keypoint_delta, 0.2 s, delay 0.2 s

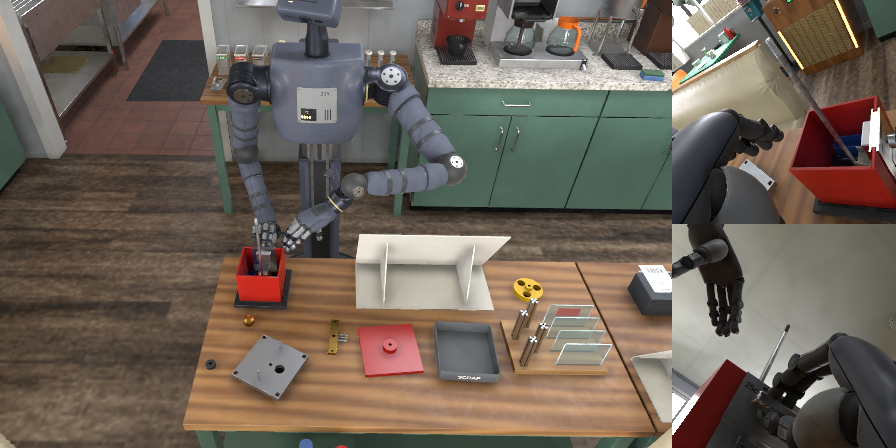R -210 1126 1194, -4 -1 -100, 4 -100 1, 5, tips 17 38 124, 25 59 125, 8 57 125, -10 43 56, -22 41 51. L -87 1012 1109, -27 96 -6, 84 26 48, 96, tips 15 12 123, 21 -106 124, 4 -106 125, -13 -107 122, -28 -104 102. Base. Camera 2000, 1 65 76, 100 -1 0

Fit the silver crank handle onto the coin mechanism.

R499500496500495501500505501t504532484i497485494m497481489r500500500l500500500 L500500500 B500500500
